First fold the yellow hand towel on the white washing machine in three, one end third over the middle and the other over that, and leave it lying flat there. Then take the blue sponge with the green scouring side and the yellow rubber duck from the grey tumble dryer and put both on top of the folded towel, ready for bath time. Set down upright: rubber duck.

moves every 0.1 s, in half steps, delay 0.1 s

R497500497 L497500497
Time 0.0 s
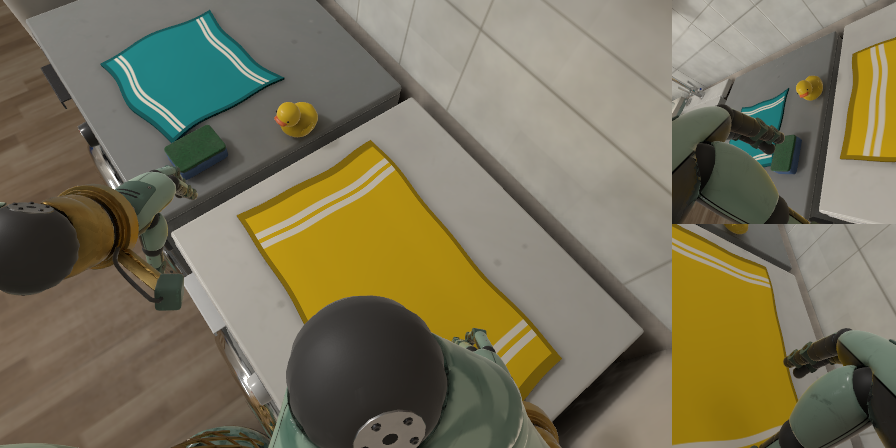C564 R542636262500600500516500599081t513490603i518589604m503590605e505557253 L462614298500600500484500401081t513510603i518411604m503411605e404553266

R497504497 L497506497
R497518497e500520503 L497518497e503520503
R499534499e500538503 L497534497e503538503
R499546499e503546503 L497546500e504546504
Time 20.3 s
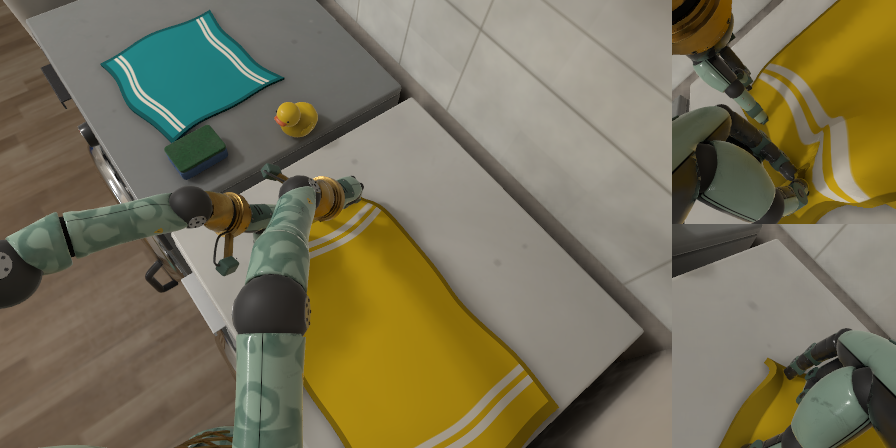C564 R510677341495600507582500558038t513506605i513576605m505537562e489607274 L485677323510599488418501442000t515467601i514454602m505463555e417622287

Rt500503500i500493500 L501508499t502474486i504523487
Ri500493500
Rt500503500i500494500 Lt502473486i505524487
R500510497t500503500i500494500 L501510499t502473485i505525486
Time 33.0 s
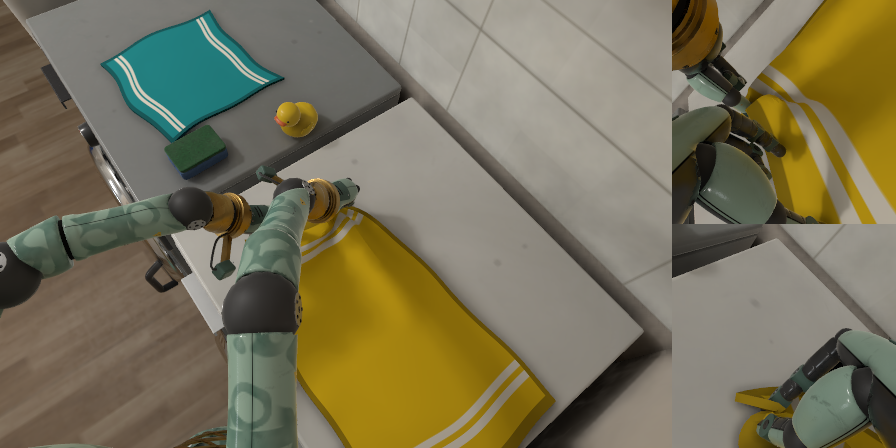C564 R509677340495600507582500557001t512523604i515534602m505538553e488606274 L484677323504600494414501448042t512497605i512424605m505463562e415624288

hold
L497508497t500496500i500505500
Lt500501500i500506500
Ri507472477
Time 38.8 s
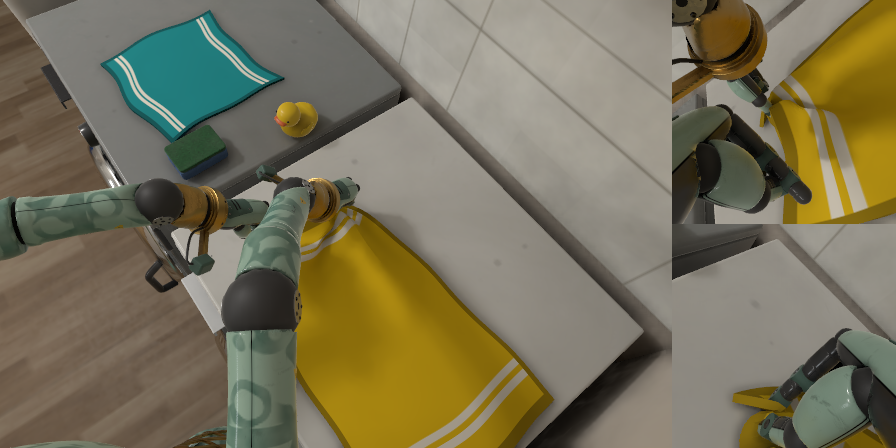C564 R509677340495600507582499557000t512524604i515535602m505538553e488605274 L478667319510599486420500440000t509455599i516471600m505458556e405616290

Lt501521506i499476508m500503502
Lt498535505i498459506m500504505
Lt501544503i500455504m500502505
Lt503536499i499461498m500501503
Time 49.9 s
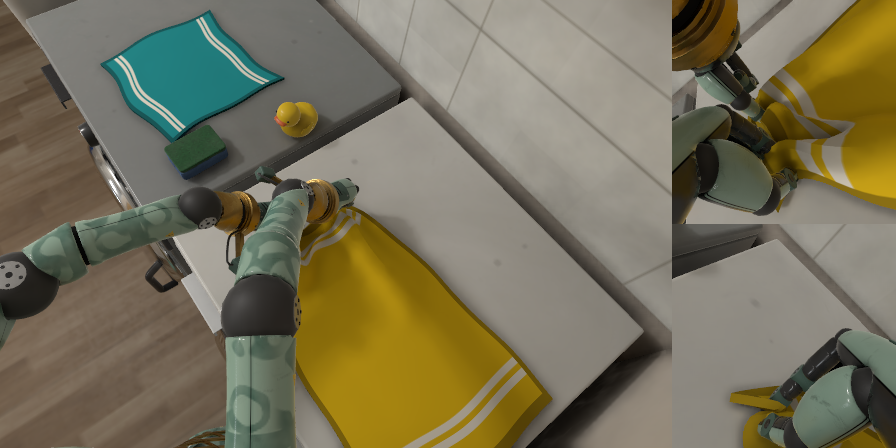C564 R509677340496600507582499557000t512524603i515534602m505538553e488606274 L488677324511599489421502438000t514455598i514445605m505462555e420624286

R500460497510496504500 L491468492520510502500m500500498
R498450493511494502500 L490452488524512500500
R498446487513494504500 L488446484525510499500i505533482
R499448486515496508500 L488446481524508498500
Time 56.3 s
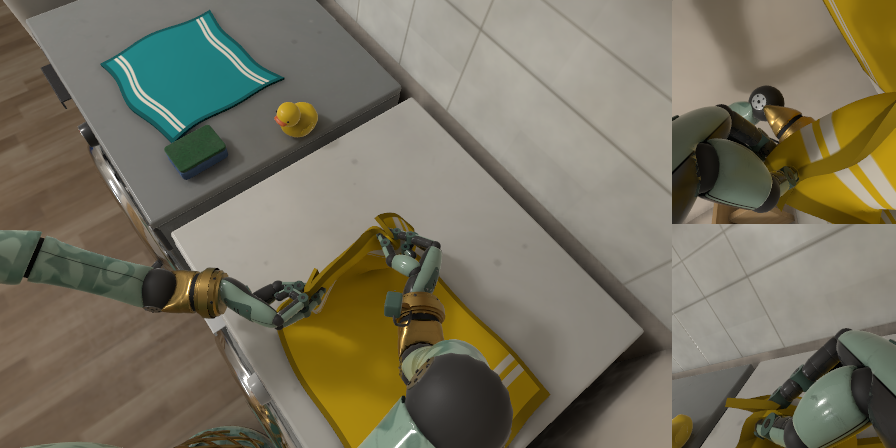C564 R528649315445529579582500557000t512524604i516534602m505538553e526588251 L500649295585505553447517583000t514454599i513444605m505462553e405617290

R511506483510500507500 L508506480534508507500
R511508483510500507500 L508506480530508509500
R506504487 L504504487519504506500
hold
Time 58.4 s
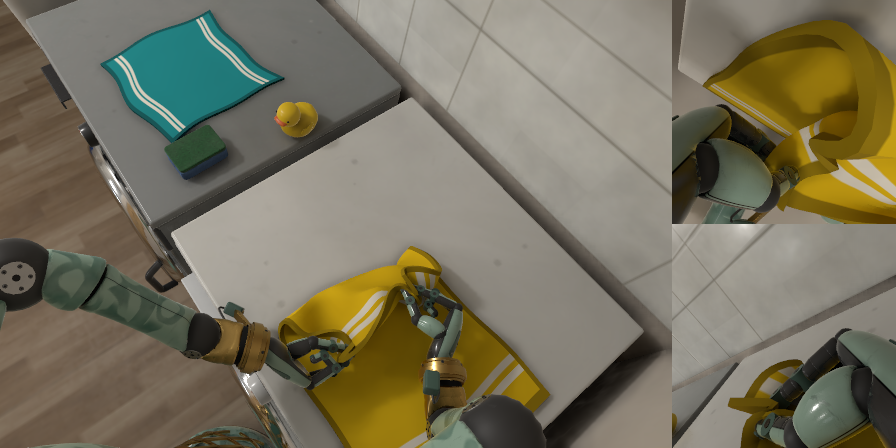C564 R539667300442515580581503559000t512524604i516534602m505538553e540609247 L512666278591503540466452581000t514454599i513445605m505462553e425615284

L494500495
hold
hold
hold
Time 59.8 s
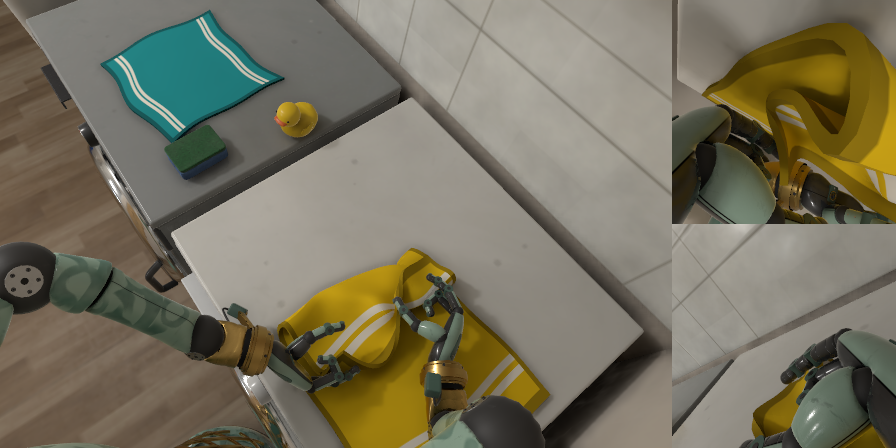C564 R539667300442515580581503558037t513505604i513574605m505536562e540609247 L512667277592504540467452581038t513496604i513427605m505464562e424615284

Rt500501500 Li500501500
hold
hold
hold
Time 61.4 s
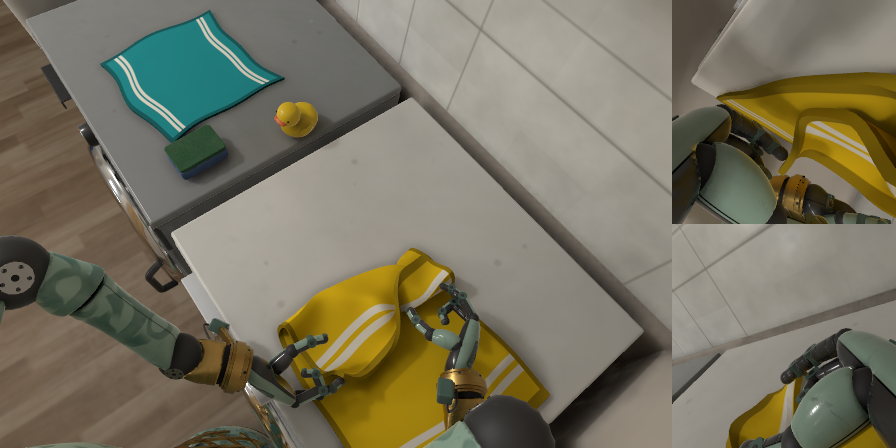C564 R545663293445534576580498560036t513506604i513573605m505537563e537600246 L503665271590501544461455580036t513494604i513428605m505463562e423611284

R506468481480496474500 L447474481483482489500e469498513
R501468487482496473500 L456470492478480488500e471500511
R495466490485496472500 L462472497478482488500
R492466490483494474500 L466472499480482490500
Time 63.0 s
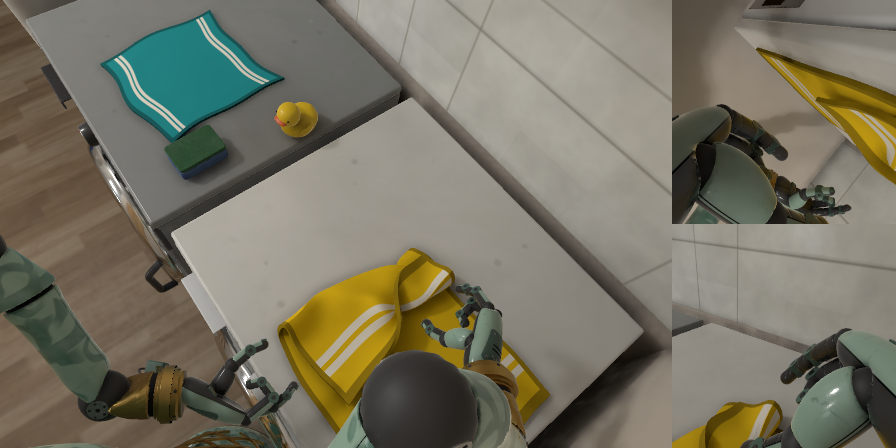C564 R544649288463574557571483569036t513506604i513573605m505537563e516579251 L488656269578504563439481577036t513494604i513428605m505463562e412610288

hold
hold
R489502506497490492500t500508500i500490500 L488492510487496496500t500508500i500491500
R479502514495478482500t500512500i500487500 L477484522473490491500t500512500i500487500
R474502517495474479500i500487500 L473482530468488490500i500489500
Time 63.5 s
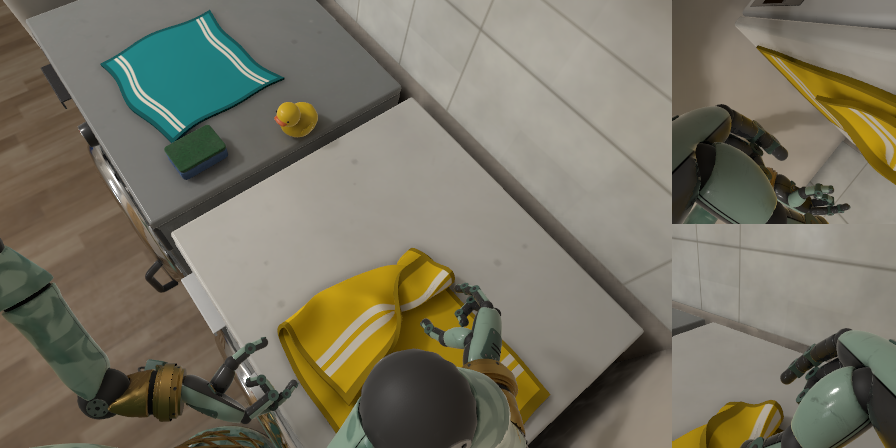C564 R544649289463575555568482571034t513507604i513571605m505537563e515579252 L487655271577506563438484577038t513495605i513426605m505463562e410610288

R474504514493474480500t500510500i500488500 L473484530468490490500
R477504514493476480500t500509500i501489500 L474482528468490490500
R478504515493476478500t500509500i501490500 L476482527468490490500t500501500e446508500
R477504514493474478500t500510500i500496500 L477482528468490490500e446510497
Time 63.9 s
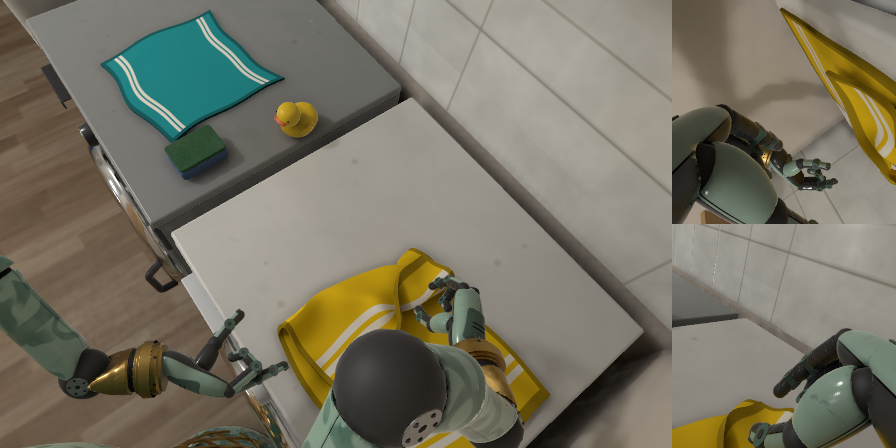C564 R539650293466583544550477583014t513520605i513555605m505537563e511580255 L482652278572517567431508572054t513506604i513415605m505463562e398611290

R477504514495474479500t500503500i500497500 L476482529467490492500e446506494
R477504514493476480500t500504500 L474482528470490491500
R475504515493476480500t500503499i501495499m500500499 L474482528470488491500
R475504515495474479500t501515495i502485495m500500498 L474484528468488490500
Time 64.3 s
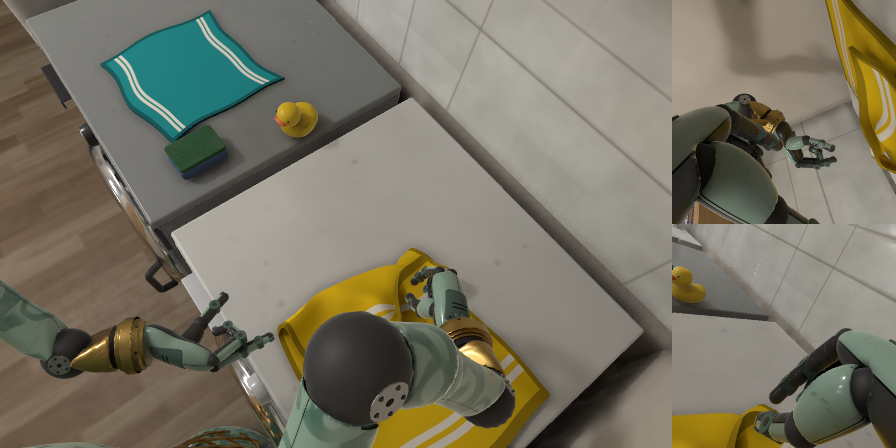C564 R534652296473591532526475593003t513527605i513550605m505537563e504581259 L476648285568530567427531561055t513506604i513415605m505463562e384612288

R477502514495474479500t500505499i500496499m500499500 L474484528468488490500
R475504515493474480500t501512496i502490496m500499498 L476484527469488493500
R474506514493476480500t500496502i499506502m500500501 L476486527469486496500
R477506514495476479500 L477488525470484497500
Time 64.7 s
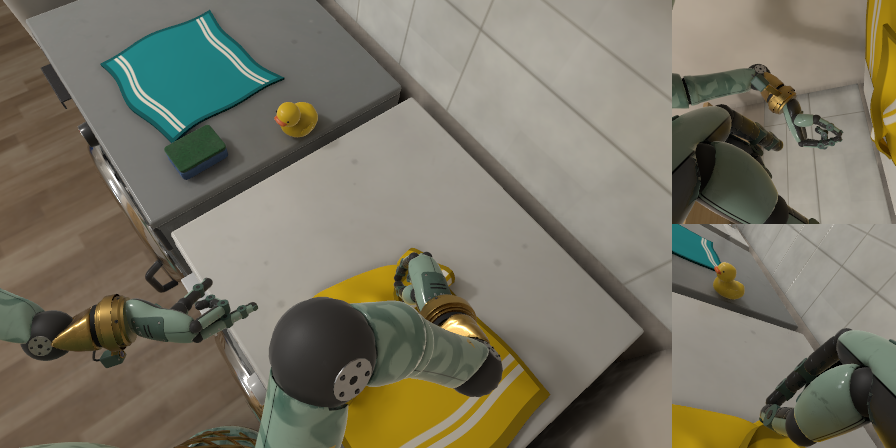C564 R529653300482596523504477597000t513534603i514543603m505536561e499582261 L470645292564542564424549544055t513506604i513415605m505463562e376611285

R477508514495474479500 L476490524472484498500
R475512515493474480500 L477492522470482500500
R475516512493476480500 L477492522469482501500
R478532512493478480500 L478494521470482503500
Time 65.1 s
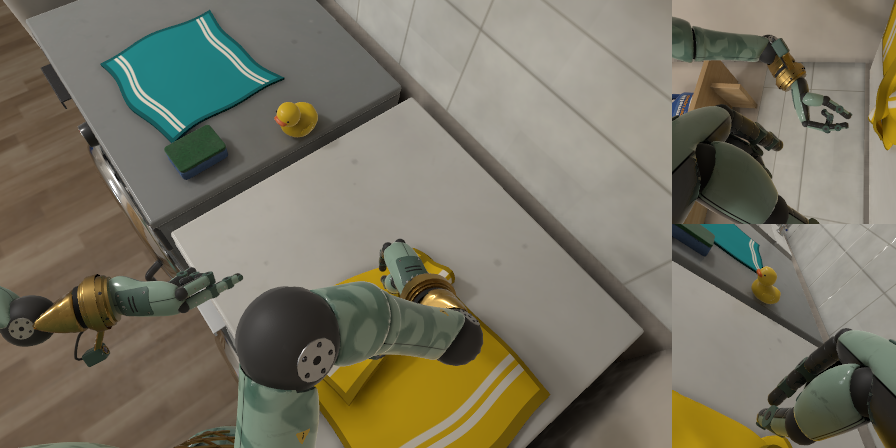C564 R524656303494599516482483597000t513530605i513548605m505537562e493584264 L465643297557557560421557521055t513506604i513415605m505463562e372607282

R482548511496480483500 L478496521472480504500
R487552505498488490500e511526518 L480496519473480505500
R499550499500498494500e518522513 L480496519472480507500
R522538493497508489500 L481498521472482507500
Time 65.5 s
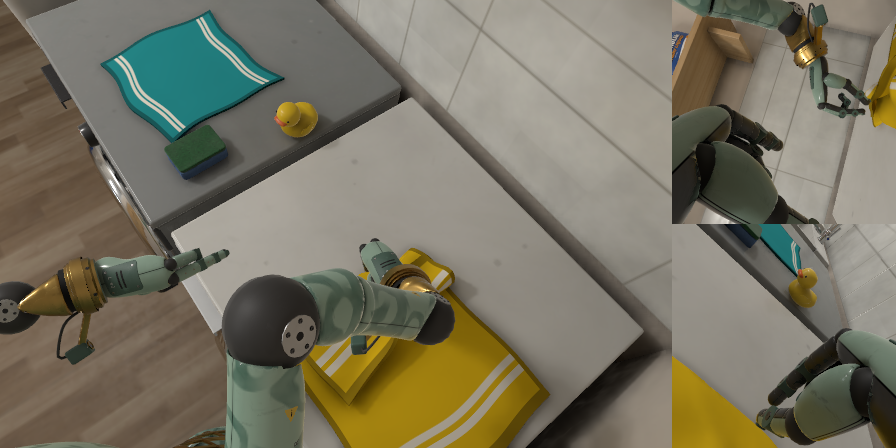C564 R521665305502599513469489594000t513530605i513548605m505537562e492588267 L461643302548569554418557500055t513506604i513415605m505463562e371601280

R542526490491516481500 L482498519472482507500
R550520489489522479500 L480498519472480507500
R553516489489526482500 L477498519472480507500
R553512486491530489500 L478498521472480507500
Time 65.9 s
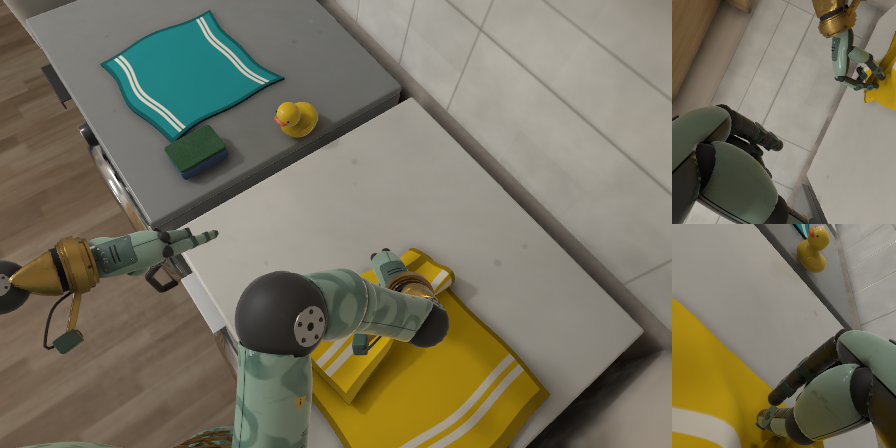C564 R531672304516599505481498598000t513530605i513548605m505537562e493593269 L455643307535584542417549473055t513506604i513415605m505463562e372591275

R556508486493530493500 L481498521472480507500
R557506485494520495500 L480498519473480505500
R557504485494508495500 L481498518476482505500
R557502485493492496500 L488498510485490505500
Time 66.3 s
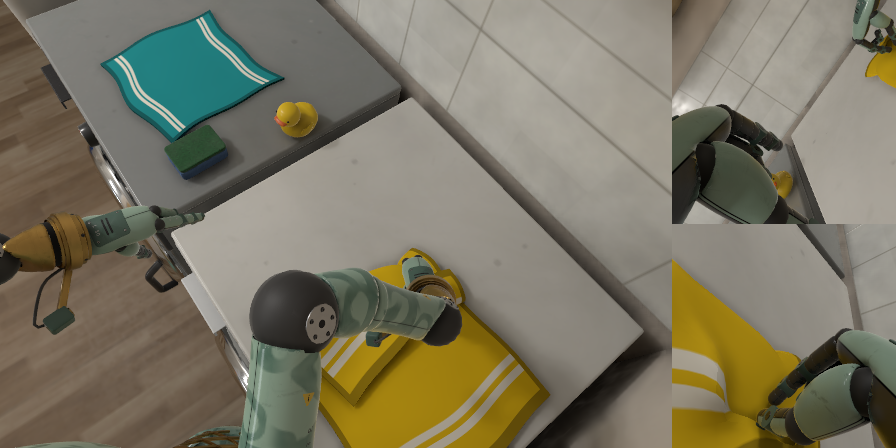C564 R542674301521598497497504600000t513530605i513548605m505537562e497594270 L451643311528592529420539454055t513506604i513415605m505463562e375584272

R557500485491480495500t499499499
R556496483494488495500 L499500499500498500500
R554494482498504496500 L500500497
R552486482501518499500
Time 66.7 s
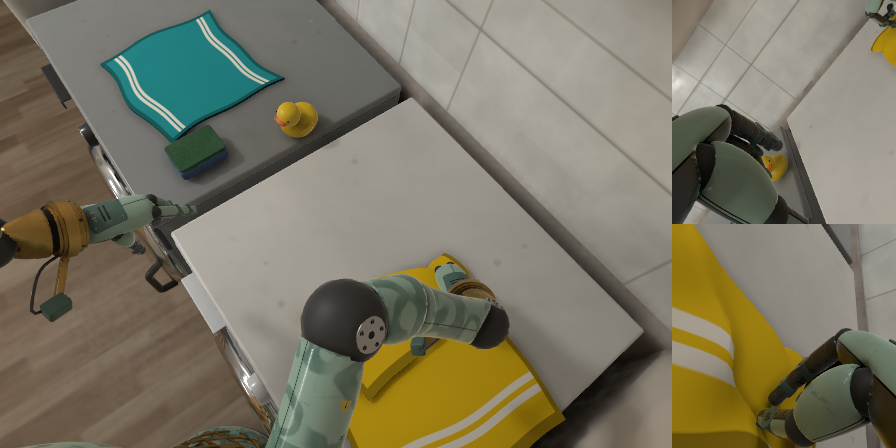C564 R555674298524597493490510599000t513530604i513548605m505537562e507597269 L450643312525594524422534448055t513506604i513415605m505463562e378581270

R544476481506526503500
R525460482513520509500t500500501
R504446484519512515500t500502500i500496499
R492440485522506517500t501508498i502491497m500500498
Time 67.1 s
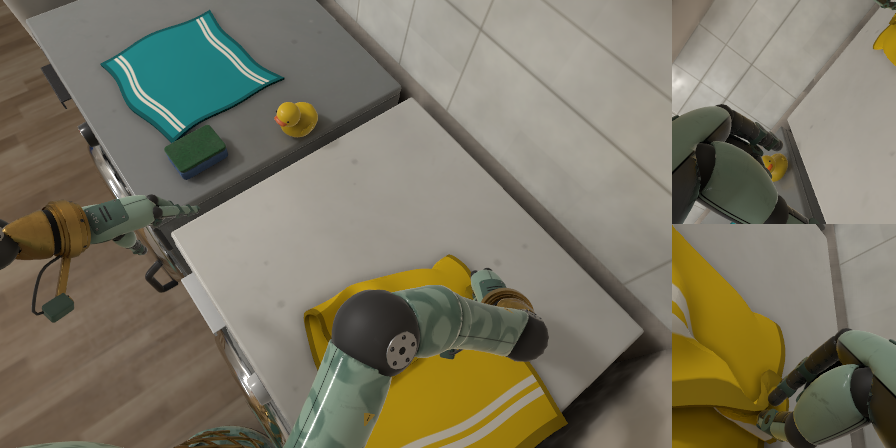C564 R565667294518598496505503600001t513529604i513548605m505537562e513593264 L450643312525594524422534447055t513506604i513415605m505463562e378581270

R489446485519504518500t500501500i500501500m500499500
R492466490512502511500t500499501
Rm500500501
hold
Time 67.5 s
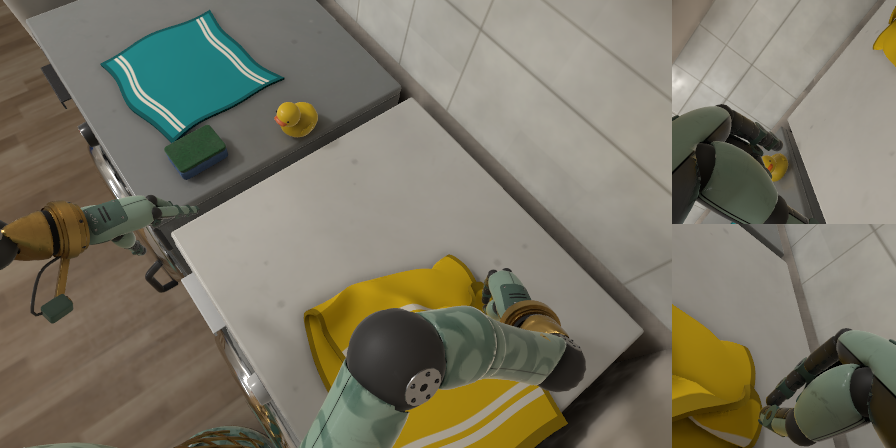C564 R563658292508599507508492599000t513532604i514546605m505536562e515588260 L450643312525594524422534448055t513506604i513415605m505463562e378581270

Rt500499500
hold
hold
R498498496
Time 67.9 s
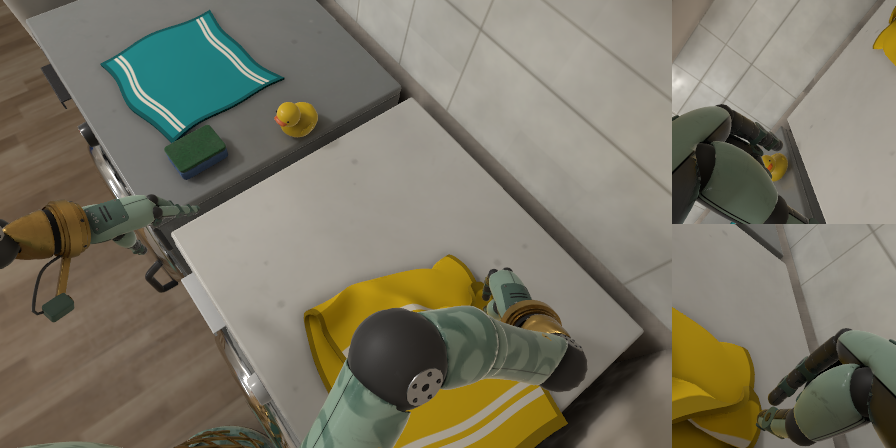C564 R563658293508599507508492599000t513530605i513549605m505537562e515588260 L450643312524594524422534447055t513506604i513415605m505463562e378581270

R500498497
hold
hold
hold
R482500519494510489500t500503499i500498499
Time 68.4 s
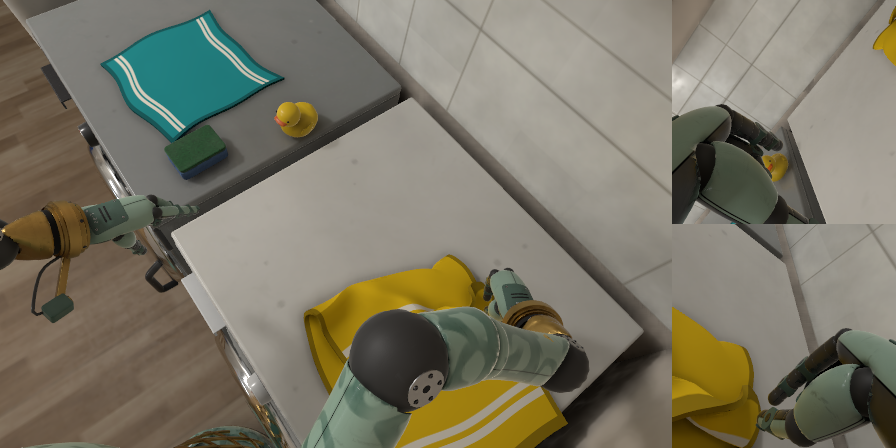C564 R563658293508599507508492599001t513529605i513549605m505537562e515588260 L450643312524594524422534447055t513506604i513415605m505463562e378581270

R468502541488520481500t501509498i501493498m500500498
R460506550485524478500t500504499i500498499m500499500
R463512550486522477500t501509497i501493497m500500498
R469530545488520478500t500496501i500503501m500500501
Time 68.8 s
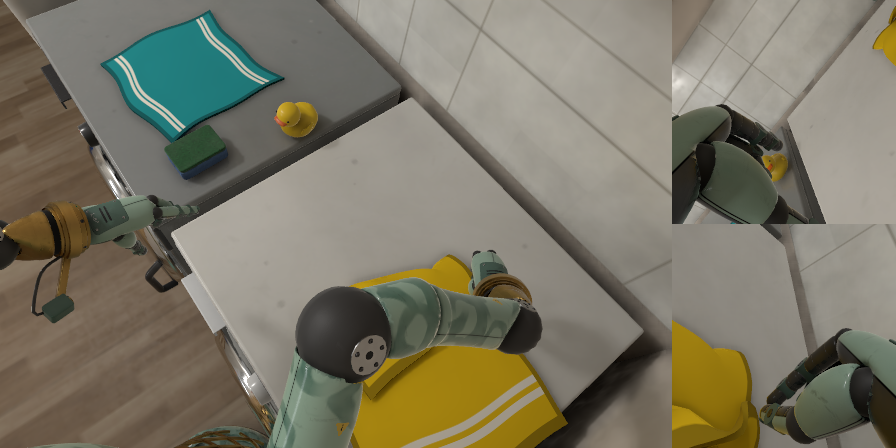C564 R558659301522597496521499598000t513534604i514545604m505536562e498591268 L450643312524594524422534447055t513506604i513415605m505463562e378581270

R479552538489518482500e455560532
R491560522492512490500i499503502
R503556503
R518536484
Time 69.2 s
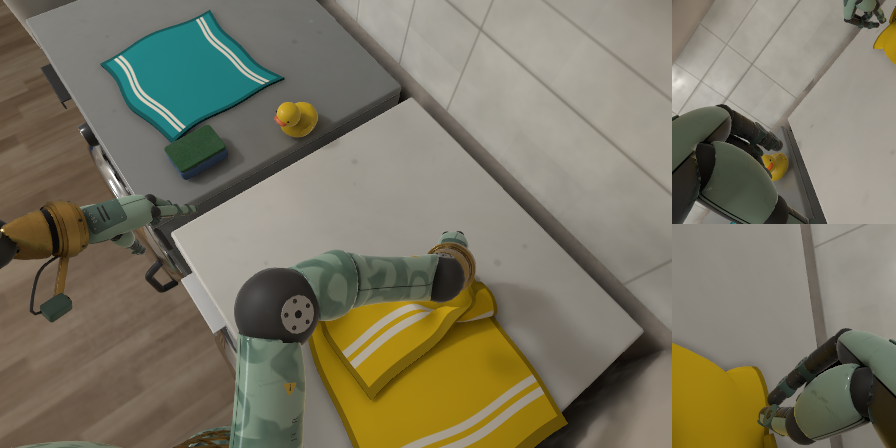C564 R554668308531594486532504595000t513531604i514547605m505537562e492599272 L449643312525594524422534447055t513506604i513415605m505463562e378581270

R528514469501500501500
R532502462500500503500
R532496462
R531492463499502499500
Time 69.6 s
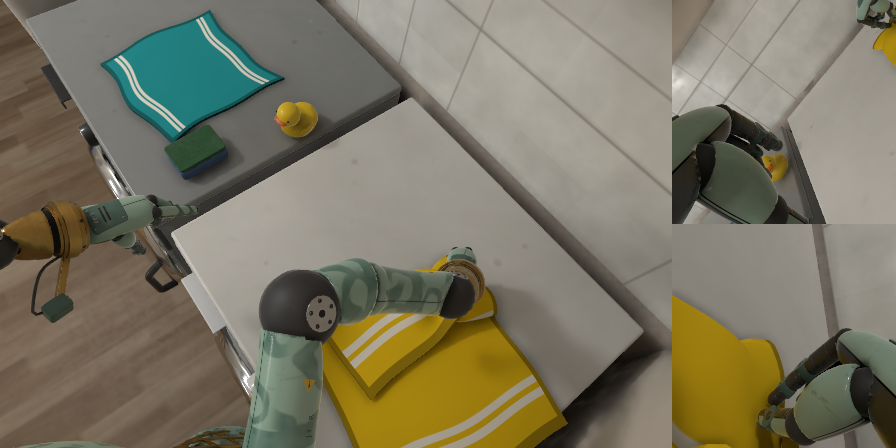C564 R561673302530594486532504595000t513531604i513548606m505537562e499602272 L450643312525594524422534448055t513506604i513415605m505463562e378581270

R530488465497502497500
R530488465500502497500
R530490465501500499500
R532494465501498499500
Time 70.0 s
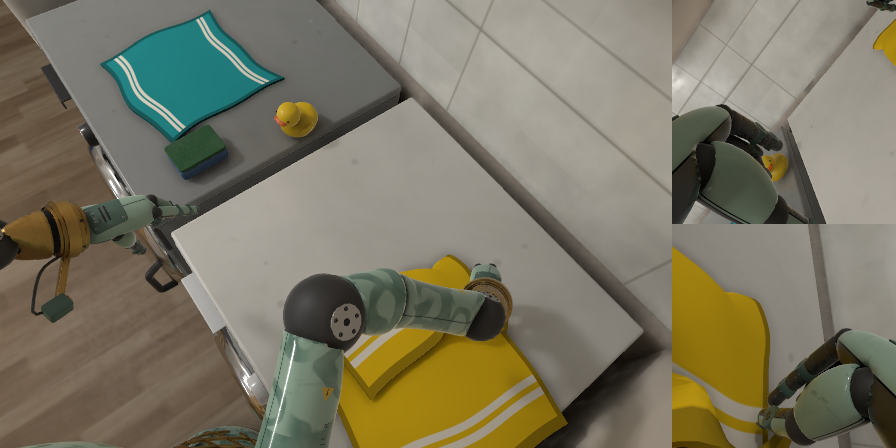C564 R567671296531594485534504594000t513531604i513548606m505537562e502601271 L450643312525594524422534447055t513506604i513415605m505463562e378581270

R532498465501496501500
R532504465500496503500
R531506466499496501500e536516493
R531502466497500500500
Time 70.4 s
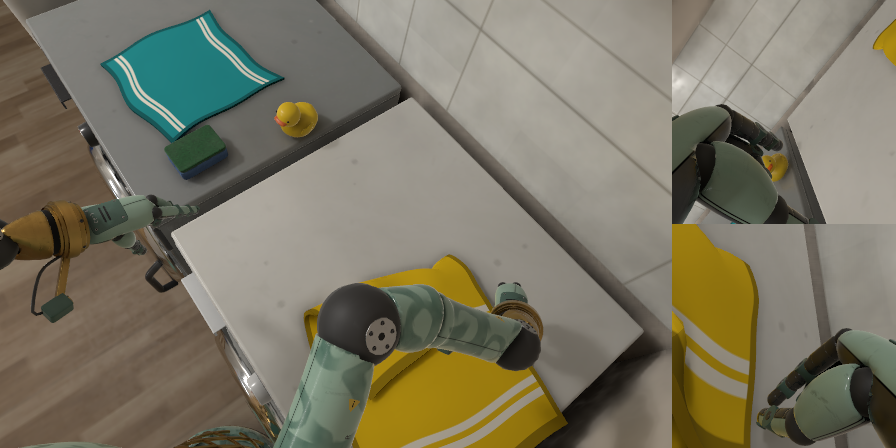C564 R575671289530594486531504595000t513531604i513548606m505537562e510600269 L450643312525594524422534448055t513506604i513415605m505463562e378581270

R527490468497502503500
R502474474501492511500
R477458481505480518500
R465452485508476521500
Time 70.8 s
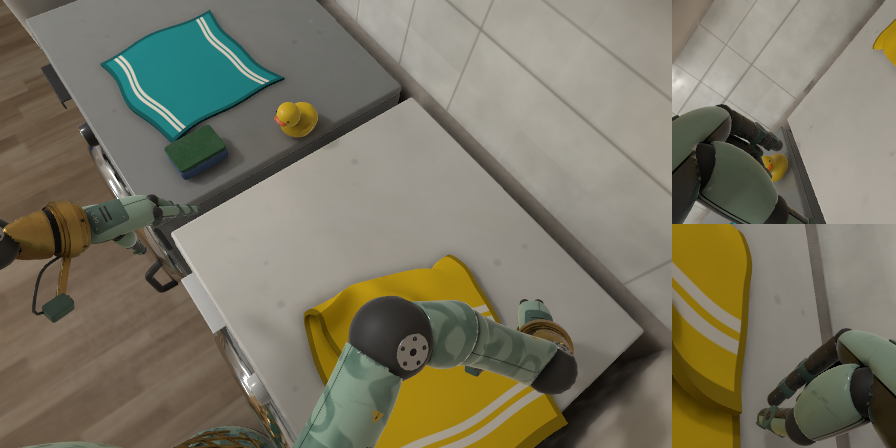C564 R580669283526595486528506596000t513531604i513548606m505537562e516600266 L450643312524594524422534447055t513506604i513415605m505463562e378581270

R465454485508474521500
R467454486508474521500
R468458487507476520500
R478474491505484513500
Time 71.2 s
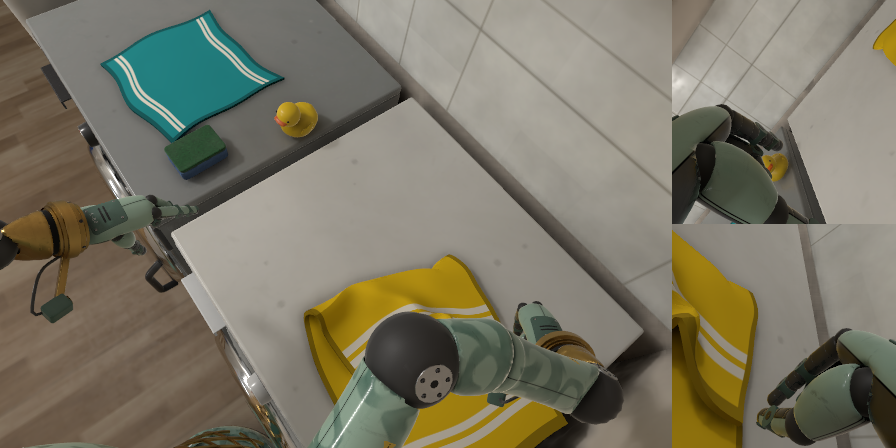C564 R572657280511599497506503600000t513531604i513548606m505537562e519590259 L450643312525594524422534447055t513506604i513415605m505463562e378581270

hold
hold
hold
hold
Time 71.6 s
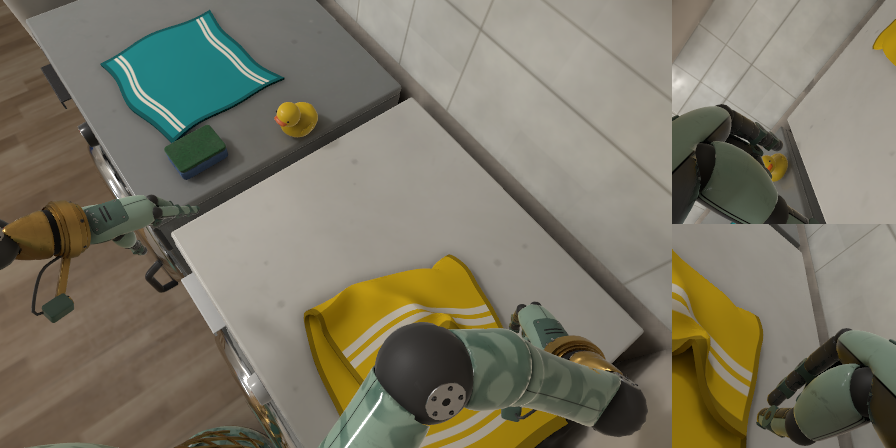C564 R570655279508600499501501600000t513531604i513548606m505537562e520590258 L450643312524594524422534447055t513506604i513415605m505463562e378581270

Ri500501500
R497498497t499493502i499510501m500501504
Rt499473502i499531500m499510521
Rt499454495i501549492m497539535
Rt500448485i502548486m497565526
Rt500460482i503535484m499565509
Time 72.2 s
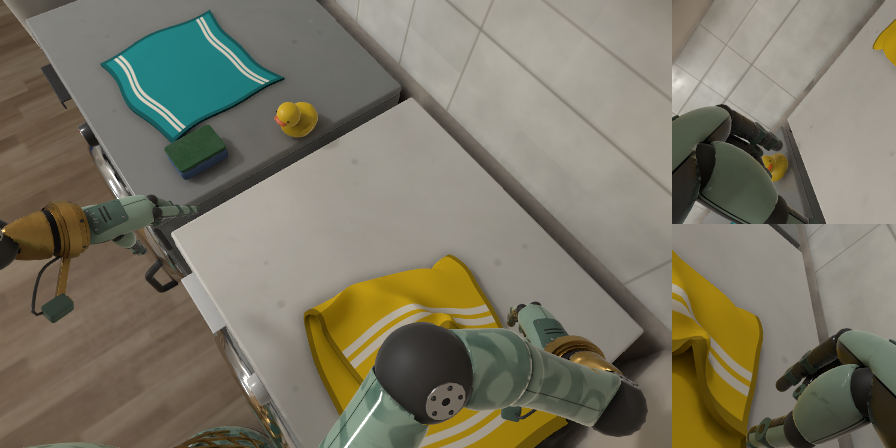C564 R570655279508600499502501600038t512509607i512574606m504545582e520590258 L450643312525594524422534447055t513506604i513415605m505463562e378581270

Ri504519488
Rt500491492m501518493
Rm501506497
R496498499500502500500t501501502i501496504m500496504
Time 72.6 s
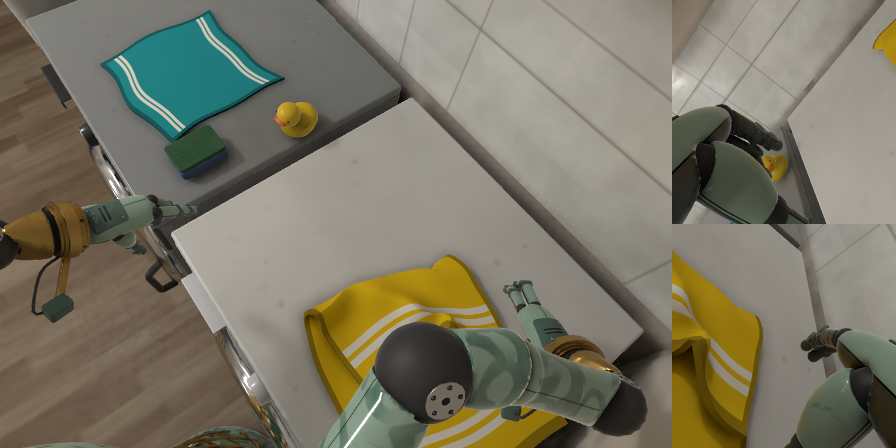C564 R570655279508600499502501600081t512470589i517610590m503609592e520590258 L450643312524594524422534447055t513506604i513415605m505463562e378581270

R490502505500514500500t501509508i501488509m500488509
R481504509501528501500t500511509i500488509m500488509
R475504512501534501500t500510507i500487509m500487508
R475504512501534501500t500506504i500495503m500495503
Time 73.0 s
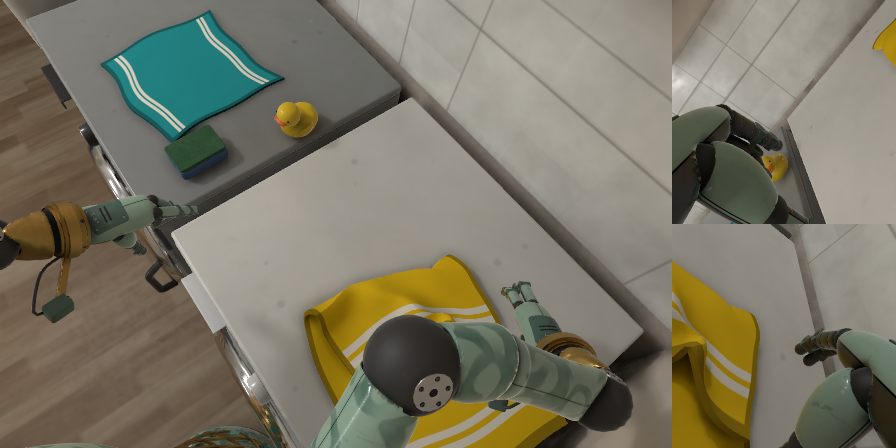C564 R568656280507600498512501599081t513476595i518601597m503601599e516589260 L450643312524594524422534447055t513506604i513415605m505463562e378581270

R476506511501534501500t500504502i500494503m500495503
R478506509501534501500t500504503
R478506509503534503500t500504502i500499500m501500500
R478506509503534503500t500503501i500493503m500496501
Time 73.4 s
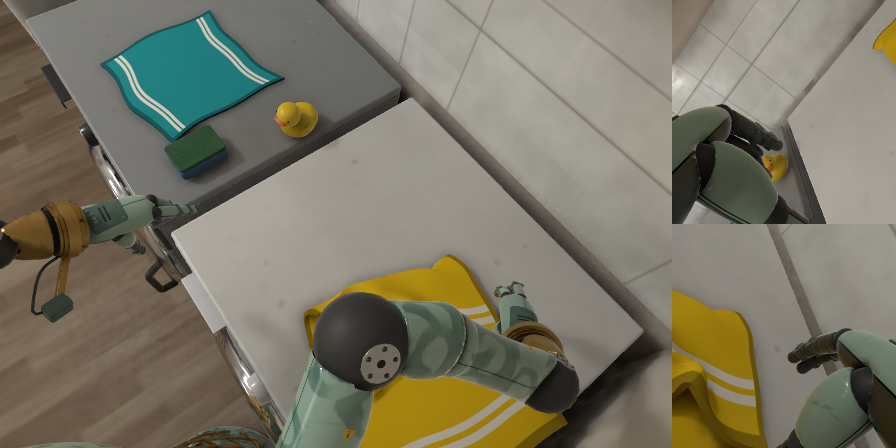C564 R563657284505600498541500591081t513483600i518593602m503594603e505588265 L450643312524594524422534447055t513506604i513415605m505463562e378581270

R478504509501534501500t500497498i500499501m500499500
R476504511501534501500t500501501
R476506511501534501500m500501500
R476506511501534501500t500503501
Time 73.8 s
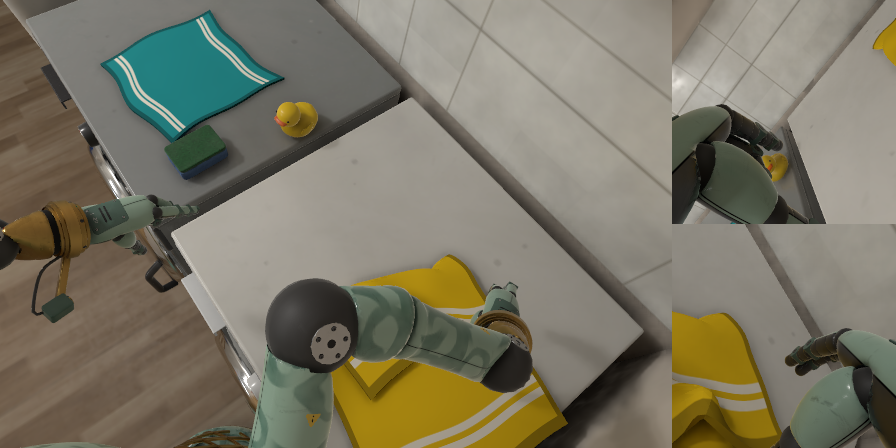C564 R558659286503600498564500577081t513484601i518591603m504592603e496589267 L450643312524594524422534447055t513506604i513415605m505463562e378581270

R476506511501534501500
R478510509501534501500
R478512509501534501500e477498498
R478514509501534501500e487490494
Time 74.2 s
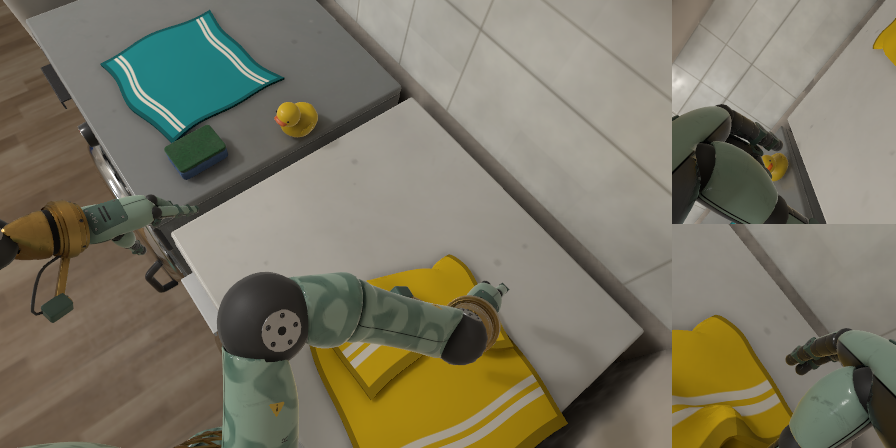C564 R553661289501600498582500558081t513487601i518592603m504593603e488590267 L450643312524594524422534447055t513506604i513415605m505463562e378581270

R478524509503532503500e493498499
R481536509503530503500e502508504
R489548503501520501500e517512508
R496550499
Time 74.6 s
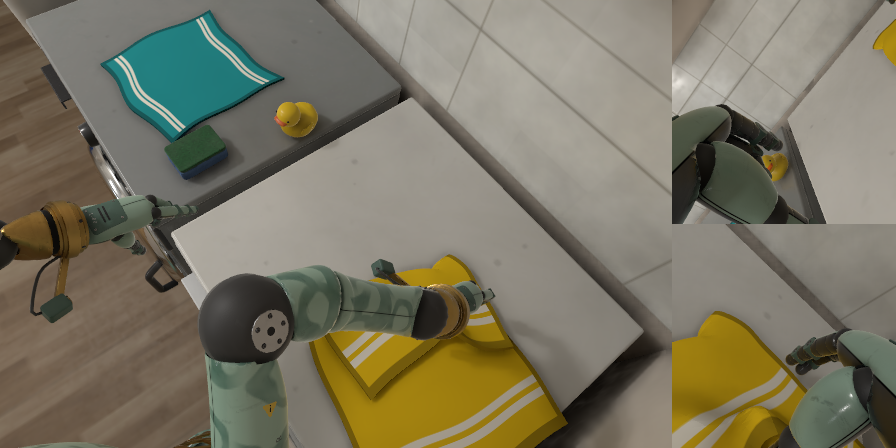C564 R549667292500600500593500537081t513487601i518592603m504593603e488590268 L450643312525594524422534447055t513506604i513415605m505463562e378581270

R498532496
hold
R498502496
hold
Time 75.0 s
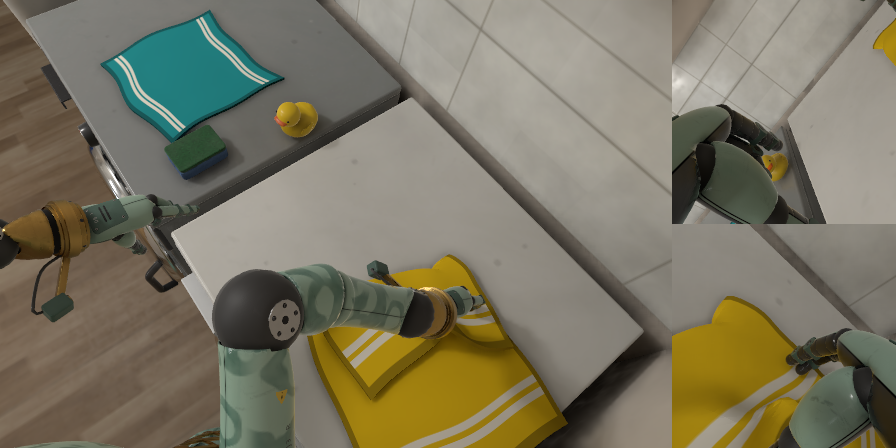C564 R549672292500600500593500536081t513487601i518592603m504593603e488593269 L450643312525594524422534447055t513506604i513415605m505463562e378581270

hold
hold
hold
R500502494
R501504493
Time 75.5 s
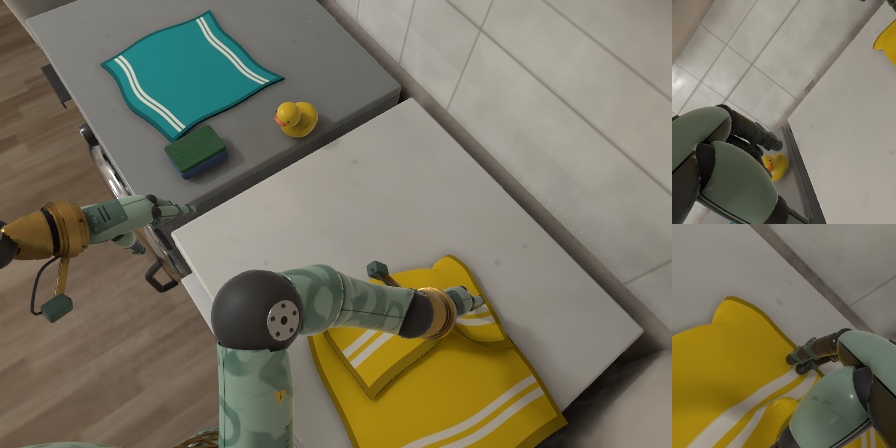C564 R549672292500600500593500536081t513487601i518592603m504593603e488594270 L450643312525594524422534447055t513506604i513415605m505463562e378581270

hold
hold
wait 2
R498502496
R498504496
